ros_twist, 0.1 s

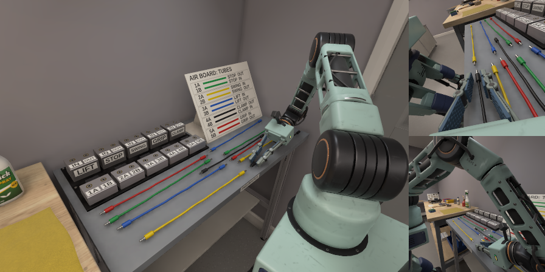R 300 -252 22, 9 89 -44, 100 -10 0, 20. Base. Camera 42 395 518, 53 -67 -52, -77 -64 4

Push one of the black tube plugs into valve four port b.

twist: {linear: {x: 0.003, y: 0.002, z: -0.002}, angular: {x: 0.00, y: 0.00, z: 0.00}}
gripper: {position: 0.000}
cmd_vel: {linear: {x: 0.000, y: 0.000}, angular: {z: 0.00}}
